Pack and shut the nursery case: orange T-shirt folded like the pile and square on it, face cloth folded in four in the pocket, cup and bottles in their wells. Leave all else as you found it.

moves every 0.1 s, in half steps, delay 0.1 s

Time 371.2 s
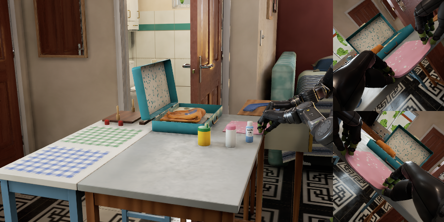C513 R621614675447585500415447499003t515535626i521552626m504553627r488547622l472549610e714584740 L607614639460584537560554441000t515463626i522448626m504448627r487453622l473451609e633588528

Lt502482494i499511496
hold
Ri499491497
R500496500 L500494500500500498500
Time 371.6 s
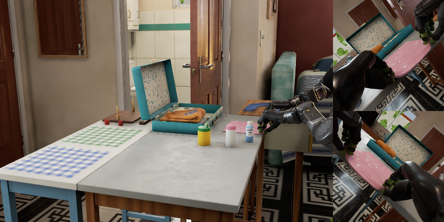C513 R621614675447585500415447499002t515535626i522550626m503553627r488547622l472549610e714584740 L607614639460584537560554441000t515463626i522449626m503449626r487453622l473451609e633588528

R500490500498500498500 L500490500
R500484500498500496500 L498484500500498496500
R500482500498500496500 L496484502497498494500
R498482500497500494500 L494480503497500492500e477488509
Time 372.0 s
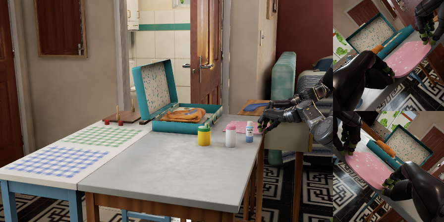C513 R621612675449586499414449500002t515535626i522551626m503553627r488547622l472549610e714583741 L607612639462585536562552442000t515463626i522449626m503449626r487453622l473451609e632587529

R494480503497500492500 L492478503497500492500e473486507
R490476503497500490500 L488476503497500490500
R488474503497500488500e469480514 L485474508497500488500
R482472504494500487500e463478514 L481470508494500485500
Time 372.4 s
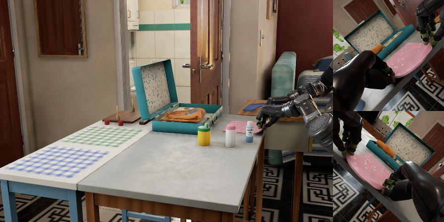C513 R620608675453588497412453501002t515535626i522551626m503553627r488547622l472549610e709581742 L605608640467588534565547441000t515463626i522450626m503449626r487453622l473451609e626584531

R479472506494500485500 L477468507492500485500
R475472509492500481500 L477470507492500483500
R473474511492500481500 L477472507492500483500
R471476511492498481500 L473474509494500481500
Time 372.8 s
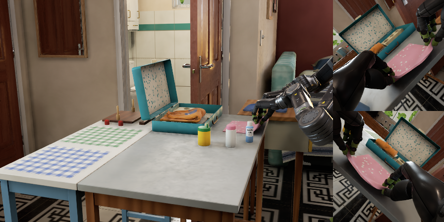C513 R616603677464593492407464503002t515535626i522550626m503553627r488547622l472549610e701576745 L601602642478593530570537439000t515463626i522450626m503449626r487453622l473451609e619580535

R469476512494500481500 L469474512494500481500
R465476512494500479500 L465476512492500479500
R463478512492500479500 L463478514492500479500
R463484514492500479500 L464484516492500479500
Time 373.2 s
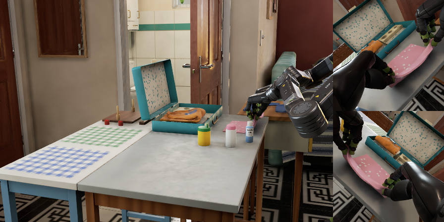C513 R610599679478597488403478504002t515535626i522550626m503552627r488547622l472549610e692571746 L595598644491596525574523437000t515463626i522450626m503449626r487453622l473451609e611574540

R461488514492500479500m501493497 L464490516492500479500
R459492515492500479500 L462494516492500479500
R459496515492500481500 L459498515492500479500
R461502514492500481500 L462502516494500481500
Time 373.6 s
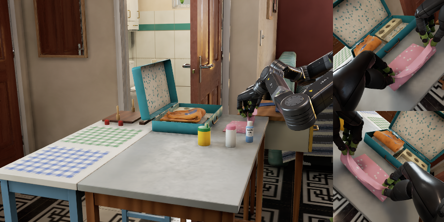C513 R603597681490598482401491505002t515534626i522550626m503552626r488547622l472549610e686568745 L589596646504598520576510436000t515463626i522450626m503449626r487453622l473451609e607571544

R461508514492500481500t502520494e465486492 L461506514494500481500
R463510514492500481500 L463510514494500481500
R465510514494500483500 L463512510492500483500e483486528
R469512514494500485500 L467516510492500485500e485488528
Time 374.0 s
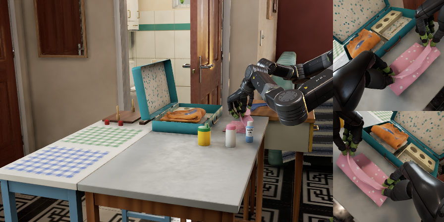C513 R595599685506597476400507505002t515534626i522550626m503552626r488547622l472549610e678565743 L580598650520597514576494436000t515463626i522450626m503449626r487453622l473451609e603568552

R473514513494500485500 L469518510494500487500
R475518511494500487500 L473520509494500487500
R477520509494500487500 L477522509494500487500
R481522508497500488500 L481522506495500489500
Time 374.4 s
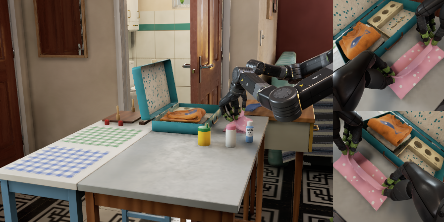C513 R589602687516595472402518504002t515534626i522550626m503551626r488547622l472549610e672566740 L574602652530595510575483436000t515463626i522450626m503450626r487453622l473451609e601567558

R485520510497500490500 L483522506497500490500
R487518508497502492500 L486520504497500492500
R489514505497502494500 L491516505497500494500
R492514503497500494500 L493514505497498494500
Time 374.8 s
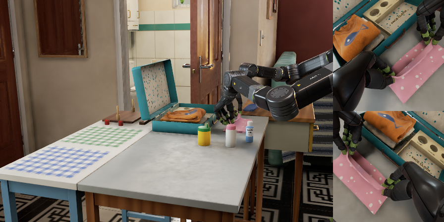C513 R586606689522593469403525504002t515534626i522550626m503551626r488547622l472549610e669566737 L571607653537593507573476436000t515463626i522450626m503450626r487453622l473451609e601568562

R494516503 L492512503
R496514502500500496500 L494512501500500496500
R498512502 L496510500
R500506500500500498500 L498506500498500498500
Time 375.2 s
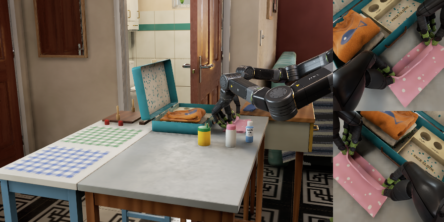C513 R584610689525591468404528504002t515534626i522550625m503551626r488547622l472549610e668567736 L570610654540591506573473437000t515463626i522450626m503450626r487453622l473451609e601568564

R500502500
Li498509497
hold
hold
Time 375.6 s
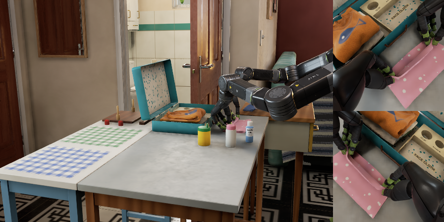C513 R584610690526591468404528503002t515534626i522550625m503551626r488547622l472549610e668567736 L569611654540591506573472437000t515463626i522450626m503450626r487453622l473451609e601568564

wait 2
R504496498 L504498498
hold
L504498498
hold
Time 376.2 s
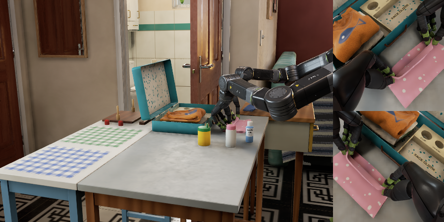C513 R584610689526591468404528503002t515534626i522550625m503551626r488547622l472549610e668567736 L570611654540591506573472437000t515463626i522451625m503450626r487453622l473451609e601568564

hold
R498500500498500496500 L498500500500500498500
R494502503497500494500 L496502502500500496500
R490500503497500492500 L492502503499500494500
R492500503497500494500 L494500503499500494500
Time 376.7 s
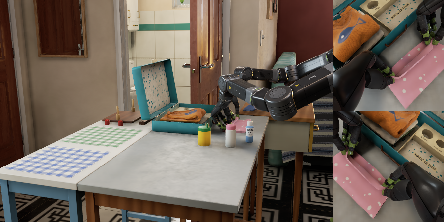C513 R584611690528590467405531503002t515534626i522550625m503551626r488547622l472549610e666567735 L569611654542591505572470437000t515463626i522451625m503450626r487453622l473451609e601568566

R492498503498500496500 L494498503
R494498503 L496496500
R496496502t501516495i499495498m501497498r500503500l500502500 L496494500500500500500t501486495i499504498m501502498r500498500l499497500
R498496500t501512497i499499499m501499499r500504500l499505500 L498494500t501491497i499501499m501500499r500497500l500496500
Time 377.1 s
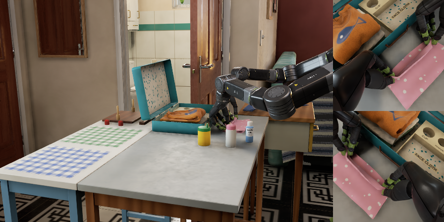C513 R582611690531589466406533503002t515534626i522550625m503551626r488547622l472549610e665566734 L568611654544590505571469438000t515463626i522451625m503450626r487453622l473451609e600568567

R498496500t500502498i499508500m501506499r500508500l500509500 L498494502t500500498i499490501m501493499r500492500l500490500
R498496500t500507498i499503500m501501499r500505500l500505500 Lt501495499i500493502m500498500r500496500l500496500
R498494500t500501498i499507499m501506499r500508500l500508500 L498494500t501500499i500491499m500493500r500492500l500494500
R500492498t500502498i499503499m500503499r500504500l500503500 L500494500t501500499i500497498m500498500r500496500
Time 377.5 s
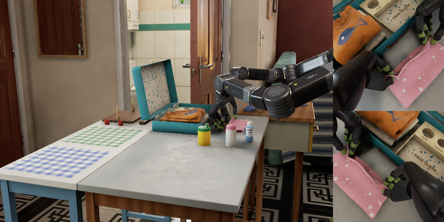C513 R581611691531589466406533503004t515536625i521556626m504555626r488554622l472556610e664566733 L567611655544590505571468438002t515462625i521444627m504445625r487447622l472444609e600567568

R500492500t500495498i499509498m500509499r500508500l500506500 L500492500t500507500i500493499m500493500r500491500l500493500
R502492500t500497499i500503500m500503500r500503500l500503500 L502492500t500503500i500499500m500499500r500498500l500497500
R502490502502500502500t500492501i501506501m500506501r500507500l500507500 L502490498500500502500t500507500i500495500m500494500r500494500l500493500
R504490502r500506500l500506500 L500490498t500503500i500499500m500498500r500498500l500497500
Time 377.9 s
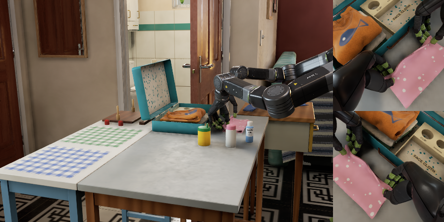C513 R581609691531589466406533503014t515534623i520562625m504562625r488561622l472562610e664566734 L567610655544590505571468438011t515466624i521439625m504440625r487440622l472438609e600567568

R504488502t500490501i500508500m500509500r500510500l501509500 L500488496500500504500t500508500i500493500m500492500r500492500l500492500
R504486500500500504500t500497500i500502500m500502500r500503500l500503500 L500486496t500503500i500498500m500498500r500498500l500498500
R504482500501500506500t500494500i500506500m500506500r500506500l500506500 L501484494502500504500t500507500i500493500m500493500r500493500l500493500
R504480498503500506500t500498500i500501500m500501500r500501500l500502500 L503482494503500506500t500502500i500498500m500498500r500498500l500498500
